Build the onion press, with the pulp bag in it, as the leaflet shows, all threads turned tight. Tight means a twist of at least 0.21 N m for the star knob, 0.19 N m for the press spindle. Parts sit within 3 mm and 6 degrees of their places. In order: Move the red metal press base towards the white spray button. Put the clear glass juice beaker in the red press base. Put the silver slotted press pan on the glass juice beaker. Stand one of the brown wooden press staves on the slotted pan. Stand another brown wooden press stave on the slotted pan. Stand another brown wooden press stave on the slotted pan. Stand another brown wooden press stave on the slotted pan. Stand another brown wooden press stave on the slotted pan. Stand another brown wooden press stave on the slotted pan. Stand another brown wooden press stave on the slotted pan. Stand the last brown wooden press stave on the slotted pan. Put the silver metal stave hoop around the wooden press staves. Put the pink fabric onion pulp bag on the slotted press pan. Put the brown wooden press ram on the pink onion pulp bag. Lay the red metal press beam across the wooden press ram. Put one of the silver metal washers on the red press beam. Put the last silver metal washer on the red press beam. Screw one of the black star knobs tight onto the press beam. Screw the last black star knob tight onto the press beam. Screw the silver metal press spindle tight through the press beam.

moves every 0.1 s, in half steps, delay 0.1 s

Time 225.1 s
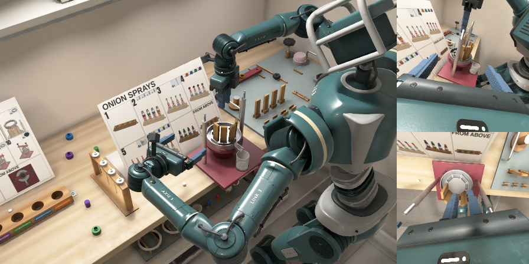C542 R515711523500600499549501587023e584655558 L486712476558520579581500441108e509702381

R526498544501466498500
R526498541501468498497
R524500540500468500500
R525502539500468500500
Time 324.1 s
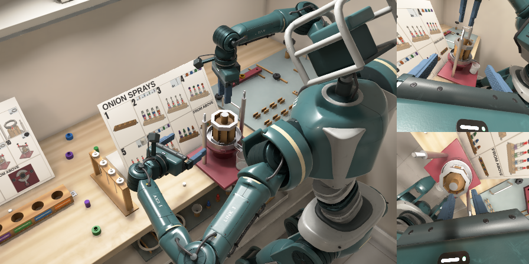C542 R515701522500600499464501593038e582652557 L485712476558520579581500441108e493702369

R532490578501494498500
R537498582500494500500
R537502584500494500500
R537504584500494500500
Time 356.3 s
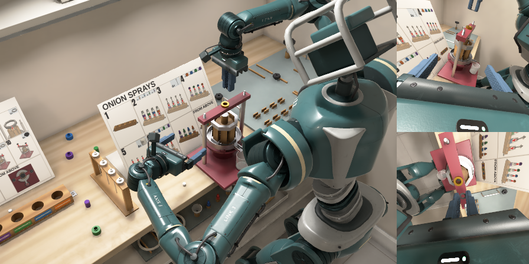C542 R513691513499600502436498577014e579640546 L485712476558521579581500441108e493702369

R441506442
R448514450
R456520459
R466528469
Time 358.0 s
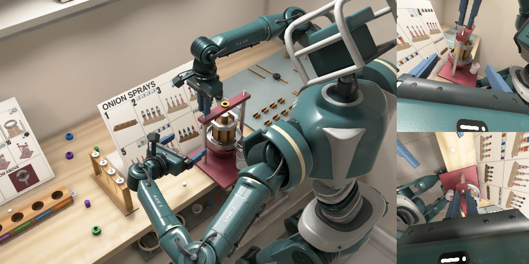C542 R497699497498600502436498577014e565646532 L485712476558520579581500441108e493702369

R500506500
R500506500
R500506500
R502506501
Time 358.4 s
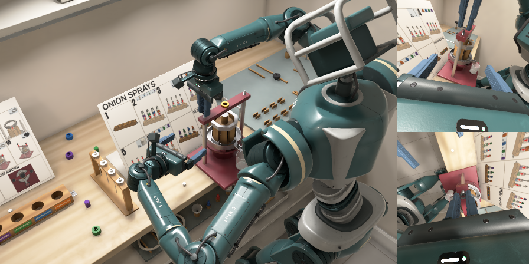C542 R497701497498600502436497577014e565647532 L485712476558520579581500441108e493702369

R502506501
R500506500
R500506500
hold
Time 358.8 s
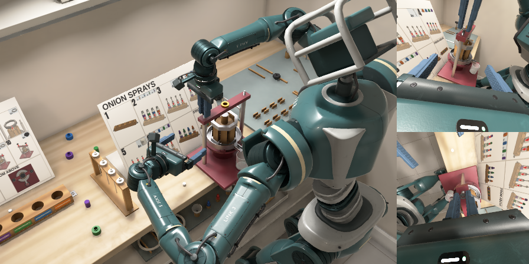C542 R497702497498600502436497577014e565647533 L485712476558520579581500441108e493702369

hold
hold
R500502500
hold
R500504500
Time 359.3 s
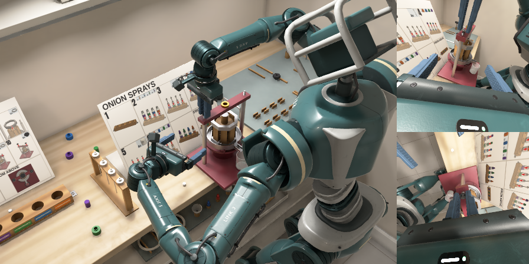C542 R497702497498600502436497577014e564647533 L485712476558520579581500441108e493702369

R500506500
R500508500
R500508500
R500506500
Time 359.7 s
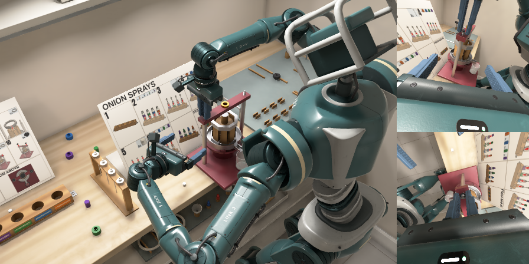C542 R497704497498600502436497577014e564648533 L485712476558520579581500441108e493702369

R500506500
hold
R500504500
hold
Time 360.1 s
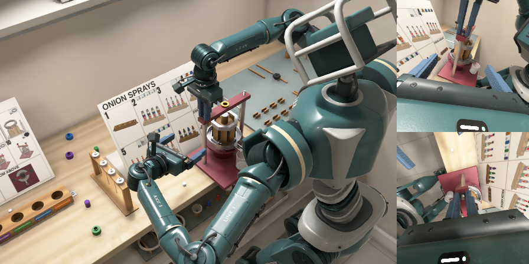C542 R497705497498600502436497577014e564648533 L485712476558520579581500441108e493702369

hold
hold
R500498500500500500514
R500498500500500500510
hold
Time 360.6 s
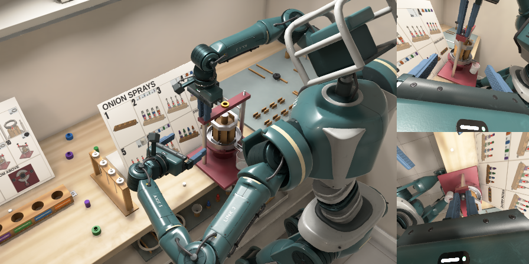C542 R497705497498600502436497577021e564648533 L485712476558520579581500441108e493702369

hold
hold
hold
R505484504
R510468510
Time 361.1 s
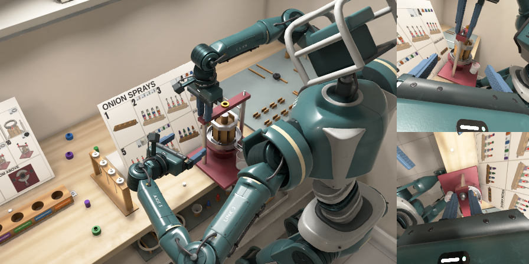C542 R497704498498600502436497577024e565648533 L485712476558520579581500441108e493702369

R519460521
R529462531
R541466544
R552474553
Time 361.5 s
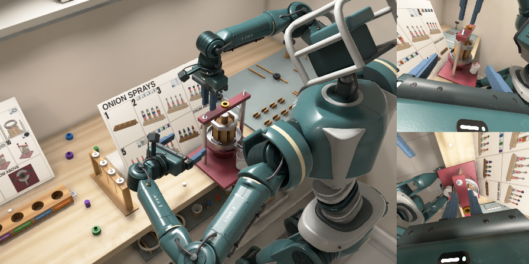C542 R503696504498600502436497577024e571643539 L485712476558520579581500441108e493702369

R559482558e557480554
R563490559500500497500
R566496559498500496500
R566500559497500497504
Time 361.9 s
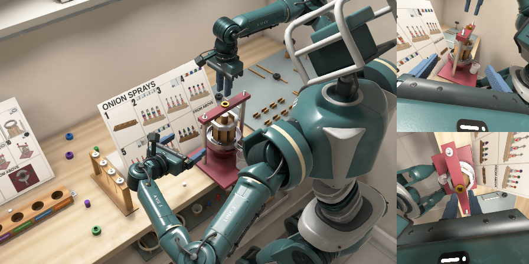C542 R516693516499600501436498577024e584640551 L485712476558520579581500441108e493702369

R567500560
R567500560500500497500
R567502560e571504540
R564508557500500497500
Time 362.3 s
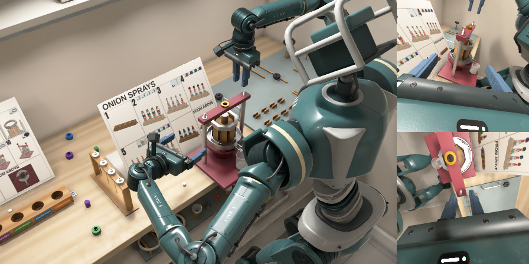C542 R531693529500600500436499577028e599642562 L485712476558520579581500441108e493702369

R564518555498500499500
R562528553
R561536552498500499503
R560540549e568524524
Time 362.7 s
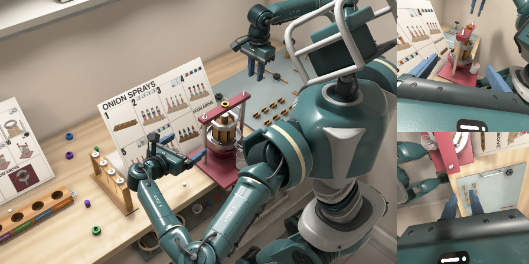C542 R544699540500600499436501577032e614647569 L485712476558520579581500441108e493702369

R560542549501500498496
R559542551
R561544552
R562546551
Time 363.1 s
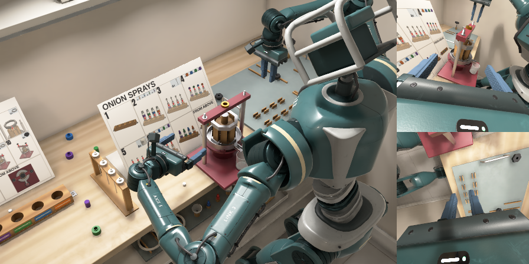C542 R557708551500600500436501577028e629653573 L485712476558520579581500441108e493702369

R562544551
R559542551
R559542551500500500503e568532496
R559544551
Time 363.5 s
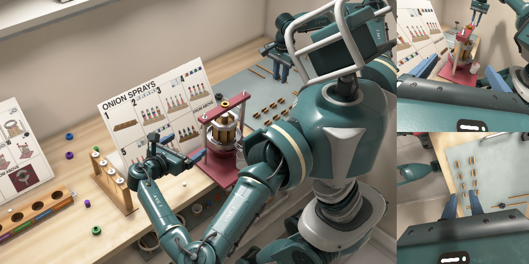C542 R569717562500600500436500577031e644661574 L485712476558520579581500441108e493702369

R559544551500500500496
R561544552
R560544549
R559546548
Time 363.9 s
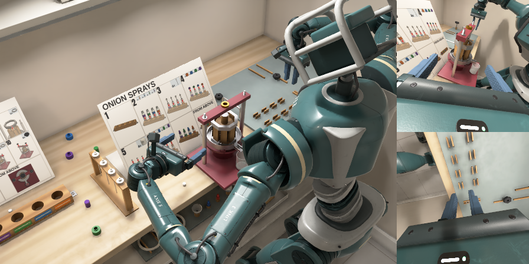C542 R582726573500600499436501577027e658669571 L485712476558520579581500441108e493702369

R557550547
R556554545
R551558542
R545560537
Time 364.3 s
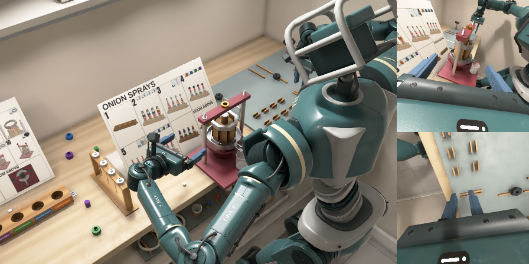C542 R593736581500600499436501577027e666674568 L485712476558520579581500441108e493702369

R537560530
R529556521
R520552514
R511544509
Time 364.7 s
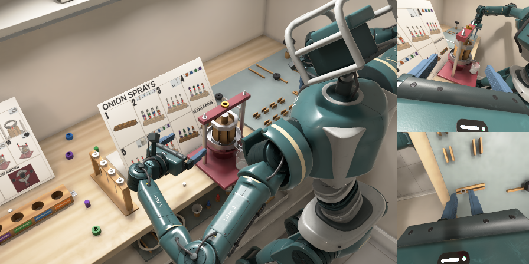C542 R600750587500600499436501577027e671679565 L485712476558520579581500441108e493701369

R505526507
R502510501
hold
hold
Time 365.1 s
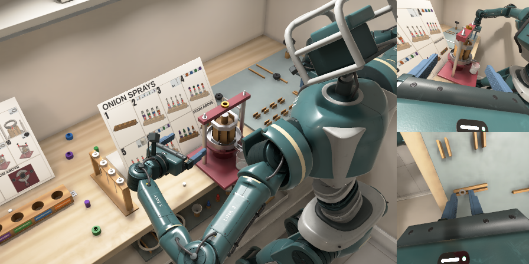C542 R601754588500600500436500577027e670680565 L485712476558520579581500441108e493701369

R500502500
R498504499500500500503
R498506499
R498506499500500500496
R498508499
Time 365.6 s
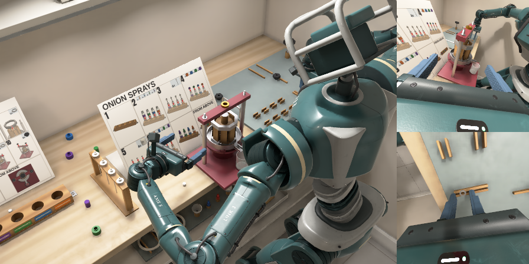C542 R601755588500600499436501577030e670680565 L485712476558520579581500441108e493701369

R497508500500500500497
R497508500
R500508500
R500508500
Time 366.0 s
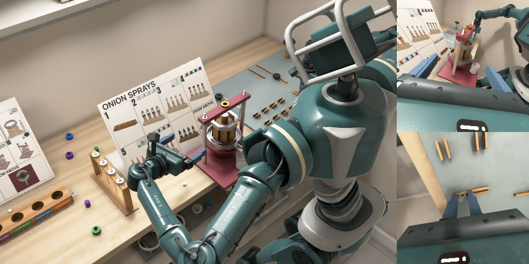C542 R600756587500600499436501577023e669680566 L485712476558520579581500441108e493701369

R500506500
hold
hold
R500502500500500500496
hold
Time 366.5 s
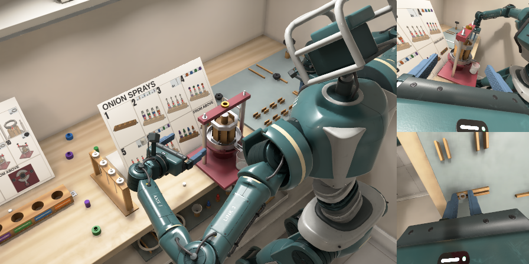C542 R600757587500600500436500577023e669680566 L485712476558520579581500441108e493701369

R500502500500500500496
hold
R500502500500500500496
hold
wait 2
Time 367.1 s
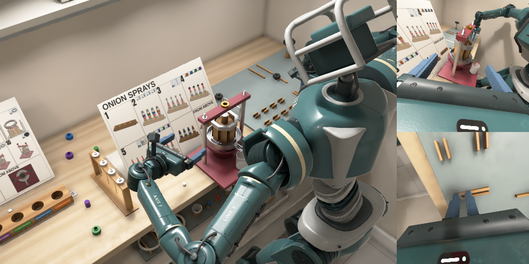C542 R600757587500600500436500577015e669680566 L485712476558520579581500441108e493701369

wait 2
R500500500
R500498500
R500496500e500492500
R500492500 Le500502500
R500490500e500494500
R500490500 Le500506500
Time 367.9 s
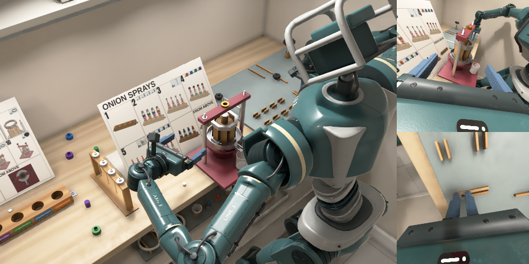C542 R600756587501600500436501577014e669680566 L485712476558520579581500441108e493701369

R499490502e500494500
R500496500500500500496 Le500506500
hold
hold
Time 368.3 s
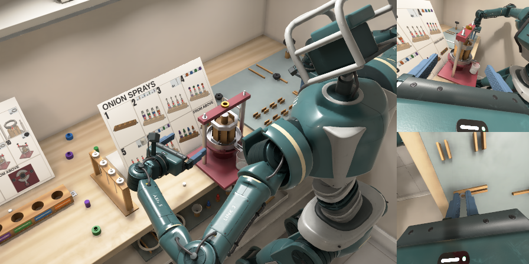C542 R600754587500600500436500577014e670680565 L485712476558520579581500441108e493702369

hold
hold
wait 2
R500480497
R497458495e503486497
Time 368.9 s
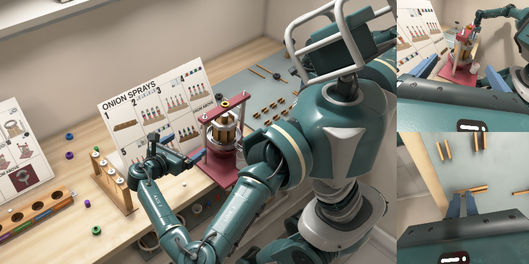C542 R600754587500600500436500577014e670680565 L485712476558520579581500441108e493702369

R489444491
R480442486
R469440475
R460438467
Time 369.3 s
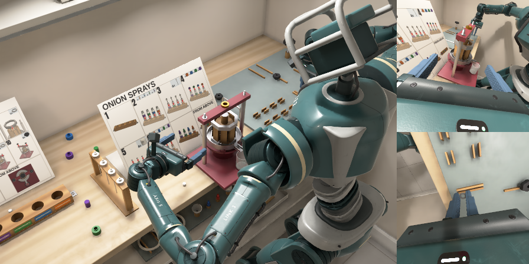C542 R596741584500600500436500577014e669676566 L485712476558520579581500441108e493701369

R452442458
R444444455e457468522
R444446452
R445444453
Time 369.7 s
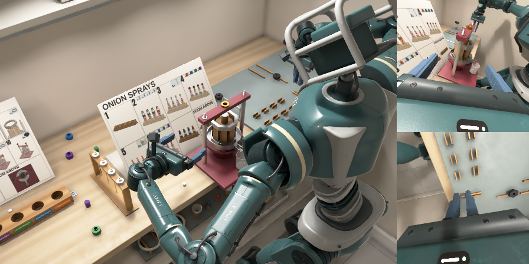C542 R585729575501600500436500577014e661670570 L485712476558520579581500441108e493702369

R445444453
R444444452e442458514
R443444453
R444446455
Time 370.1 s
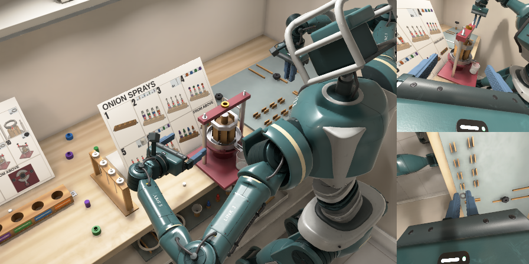C542 R574717565500600500436500577014e649662573 L485712476558520579581500441108e493701369

R444448455
R444448455e436458497
R444450449
R443454446
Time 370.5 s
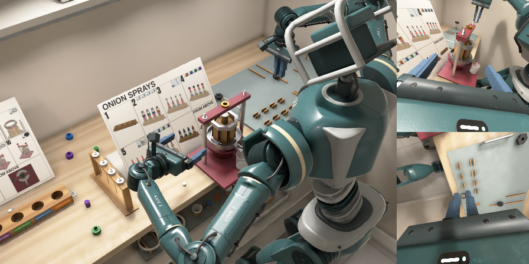C542 R562706555501600500436500577014e635654573 L485712476558520579581500441108e493702369

R442460445
R440466444502500501500
R440468441e430462479
R440470438500500503500
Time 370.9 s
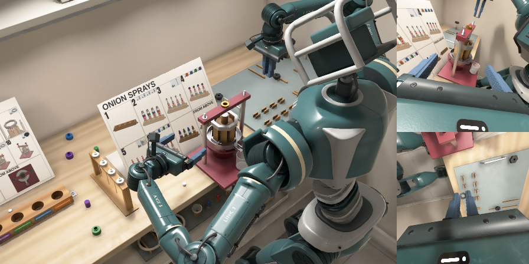C542 R549698542500600501436500577014e620646570 L485712476558520579581500441108e493702369

R438476440502500504500
R439486445
R445496450
R454506458
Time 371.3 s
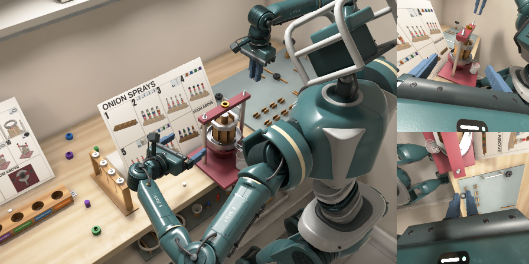C542 R537694530499600502436498577014e605642564 L485712476558520579581500441108e493702369

R466516469
R474522479
R485518490
hold
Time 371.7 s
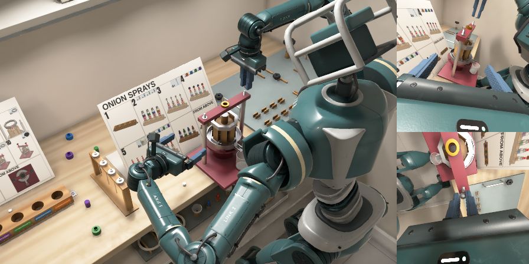C542 R531698525499600502436498577014e598642562 L485712476558520579581500441108e493702369

hold
hold
hold
R500502500e503492497
R500504500
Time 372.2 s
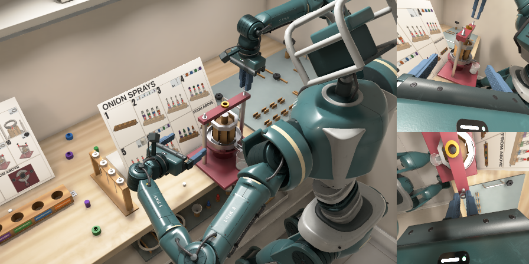C542 R531698526499600502436498577014e598642561 L485712476558520579581500441108e493702369

R500506500
R499506502
R499506502
R499506502
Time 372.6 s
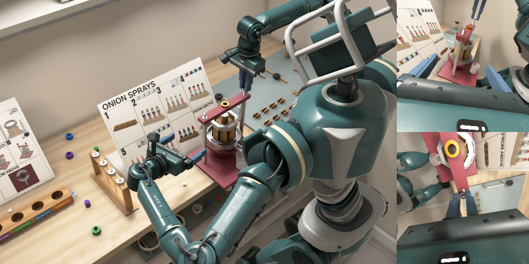C542 R531699526499600502436498577014e598642561 L485712476558520579581500441108e493702369

R500506500
R500506500
R500506500
R500506500
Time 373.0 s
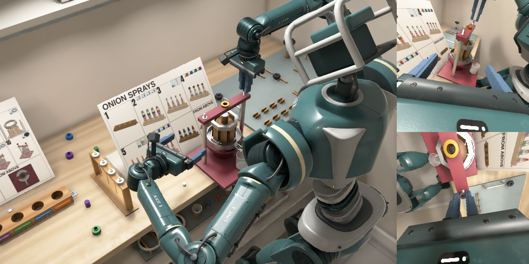C542 R531701526499600502436498577014e598643562 L485712476558520579581500441108e493702369

R500506500
R500508500
hold
R500508500
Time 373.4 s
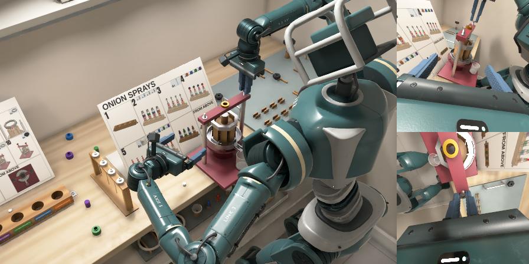C542 R531701526498600502436498577014e598643562 L485712476558520579581500441108e493702369

hold
R500508500
hold
hold
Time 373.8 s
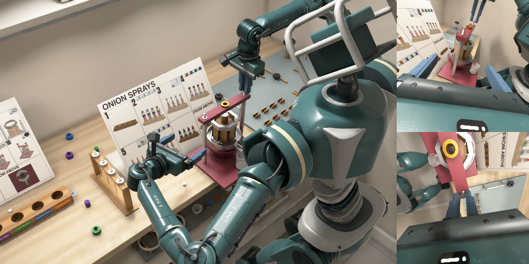C542 R531702526498600502436498577014e598643562 L485712476558520579581500441108e493702369

hold
R500504500
R500502500
R502500501
R502496501
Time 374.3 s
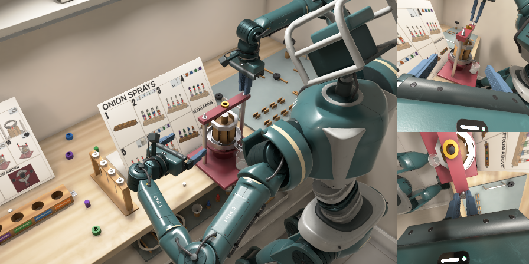C542 R531702526498600502436498577014e597643562 L485712476558520579581500441108e493702369

R502494501
R500492500
R500492500
hold
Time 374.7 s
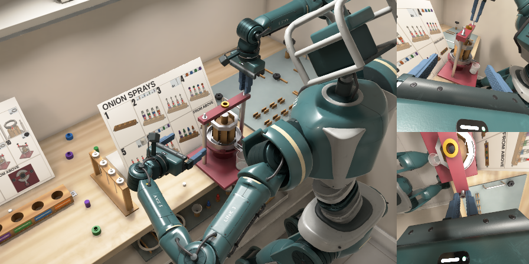C542 R531701526499600502436498577014e598643562 L485712476558520579581500441108e493702369

R500496500
hold
hold
hold
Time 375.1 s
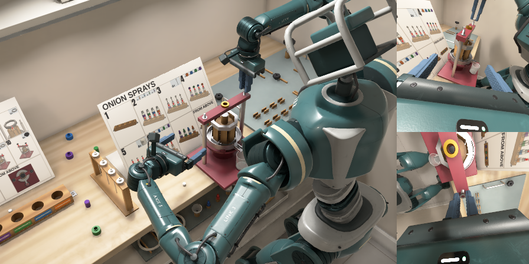C542 R531700526499600502436498577014e598642562 L485712476558520579581500441108e493702369

R497502497
R494502495
R491500492
R489500491
R488500490
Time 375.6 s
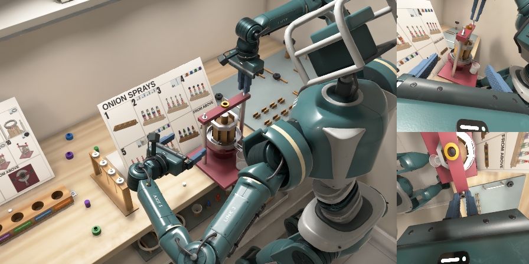C542 R530700525499600502436498577014e596642561 L485712476558520579581500441108e493702369

R488504490
R488508493
R491512495
R494514495
